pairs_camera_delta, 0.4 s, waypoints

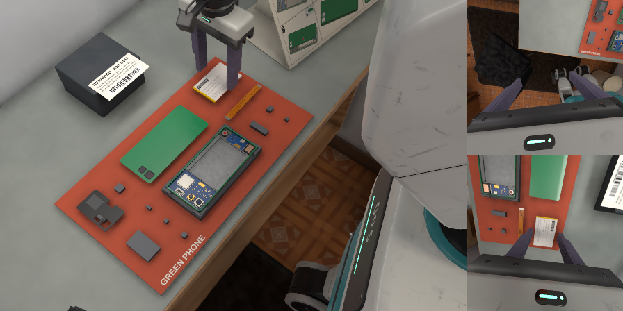R -33 -162 867, -2 52 86, -79 -54 30, 66. L -144 246 402, -2 51 86, 37 -79 48, 128. Camera 709, 2 -51 -86

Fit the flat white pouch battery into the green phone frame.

R: position x=+1 y=+8 z=+16 rotation rx=+0.1 ry=-0.4 rz=-0.4 | L: position x=+0 y=+0 z=+0
